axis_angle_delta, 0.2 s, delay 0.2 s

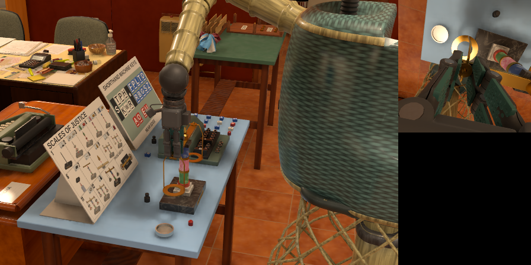R 501 84 251, -1 0 -100, 16 -99 0, 18. Base. Camera -141 1404 997, 35 -83 -42, -92 -40 3

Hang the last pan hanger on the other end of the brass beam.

position: 0.0 0.0 -0.2; rotation: -0.35 -0.94 -0.01 0.5; gripper: 3.3
base: 0.0 0.0 0.0
